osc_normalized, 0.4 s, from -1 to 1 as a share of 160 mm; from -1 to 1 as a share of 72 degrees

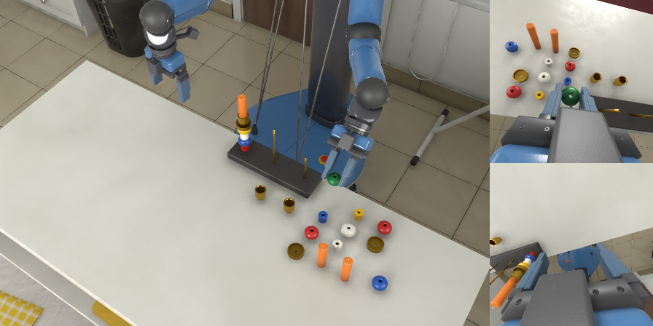R 638 2 206, 0 0 -100, 0 -100 0, 94. L 542 464 112, 70 9 -71, 13 -99 0, 35. Camera 1276 889 1217, -44 -44 -78, -67 74 -4

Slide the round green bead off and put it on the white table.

[0.000, 0.000, 0.000, 0.000, 0.000, 0.000, -1.00, 0.006, 0.047, -0.344, 0.000, 0.000, 0.000, 0.31]
